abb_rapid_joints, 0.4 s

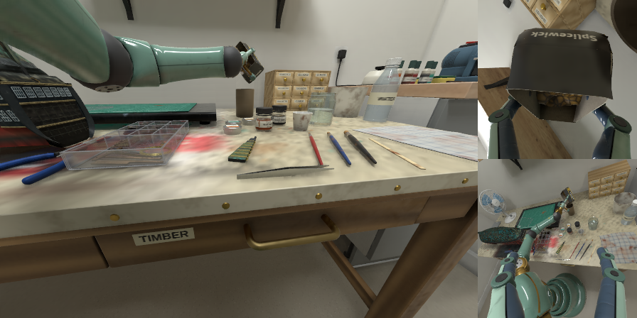R joints 132 23 -23 75 106 -114 125, 322 -83 488, 29 77 -57, 79 -53 -31, 83, tips 0 -50 96, 0 49 97. L joints 75 60 -58 84 -21 -40 43, 621 399 180, 92 36 16, -17 73 -66, 61, tips 0 38 96, 0 -34 97. Torso joints 187. Head 36 23. Camera 117 56 91, 74 54 -40, 59 -81 0
T_ROB_R: MoveAbsJ [132.5,23.1,-22.7,74.7,105.6,-113.6,124.6], vmax, fine, tool0;
T_ROB_R: g_MoveTo 83.2;
T_ROB_R: Set_thumb [0.0,-49.5,96.4];
T_ROB_R: Set_index [0.0,49.0,96.9];
T_ROB_L: MoveAbsJ [75.0,60.5,-58.4,83.6,-20.5,-39.7,42.8], vmax, fine, tool0;
T_ROB_L: g_MoveTo 60.7;
T_ROB_L: Set_thumb [0.0,37.8,95.9];
T_ROB_L: Set_index [0.0,-33.8,96.9];
Set_torso [187.2];
Set_head [36.1,23.0];

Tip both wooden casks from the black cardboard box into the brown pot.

T_ROB_L: MoveAbsJ [78.1,61.7,-56.8,83.7,-0.5,-38.4,41.2], vmax, fine, tool0;
T_ROB_L: g_MoveTo 45.5;
T_ROB_L: Set_thumb [0.0,0.7,88.0];
T_ROB_L: Set_index [0.0,12.2,76.9];
